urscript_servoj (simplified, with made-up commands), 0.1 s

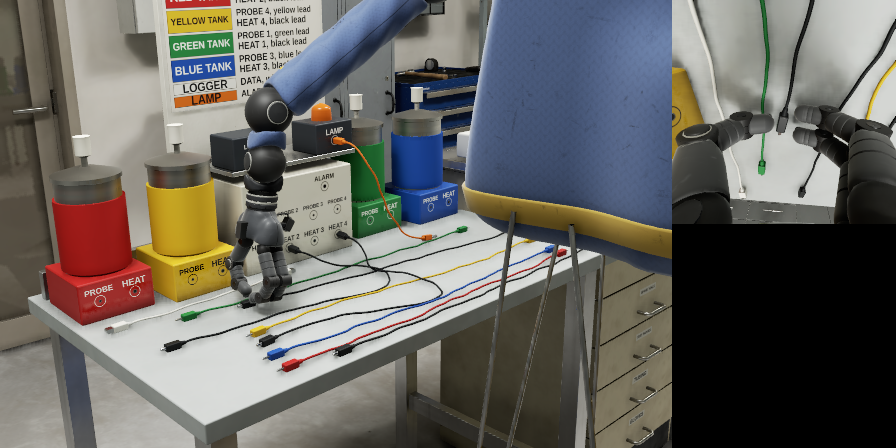R joints 88 25 -123 93 -46 -3 -16, 761 -72 16, 4 16 -99, -99 13 -2, 23, tips 0 -23 159, 15 21 160, -15 22 160. Torso joints 849. Base. Camera -270 896 575, 62 -73 -28, -77 -64 -3
servoj([1.5320, 0.4417, -2.1529, 1.6303, -0.8054, -0.0517, -0.2792])
rq_move(217)
set_thumb([0.000, -0.023, 0.159])
set_index([0.015, 0.021, 0.160])
set_middle([-0.015, 0.022, 0.160])
set_torso([0.849])
set_base([0.000, 0.000, 0.0000])

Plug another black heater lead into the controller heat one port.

servoj([1.5170, 0.4450, -2.1351, 1.6268, -0.8181, -0.0657, -0.2880])
rq_move(218)
set_middle([-0.015, 0.022, 0.161])
set_torso([0.847])
set_base([0.000, 0.000, -0.0002])
